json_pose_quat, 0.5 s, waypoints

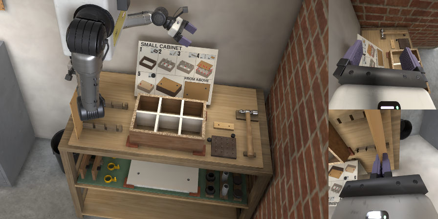R -137 113 265, 1 -1 -100, -100 -1 -1, 3. L 353 324 434, 89 -13 -44, -18 -98 -6, 94. Base. Camera 353 -1102 1416, -5 69 -73, 99 12 5
{"right": {"position": [-0.137, 0.113, 0.265], "rotation": [0.000, -0.711, 0.703, -0.007], "gripper": 0.003}, "left": {"position": [0.353, 0.324, 0.434], "rotation": [0.021, 0.844, -0.092, 0.528], "gripper": 0.094}, "base": [0.000, 0.000, 0.000]}

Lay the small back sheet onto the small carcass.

{"right": {"position": [-0.138, 0.090, 0.333], "rotation": [0.010, -0.717, 0.697, -0.008], "gripper": 0.000}, "left": {"position": [0.352, 0.324, 0.435]}}
